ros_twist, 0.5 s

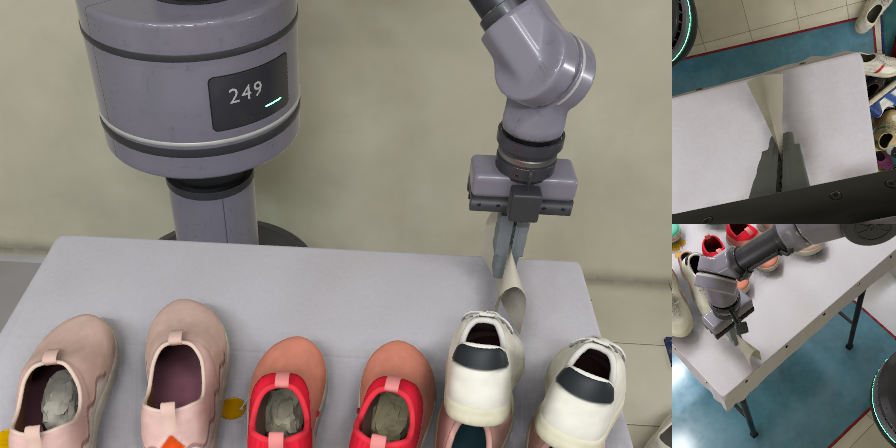R 634 30 703, 0 0 -100, 71 70 0, 2. Camera 1000 -561 1287, -59 52 -62, 65 76 1

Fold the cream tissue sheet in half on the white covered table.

twist: {linear: {x: -0.008, y: -0.009, z: 0.006}, angular: {x: 0.13, y: -0.13, z: 0.00}}
gripper: {position: 0.006}
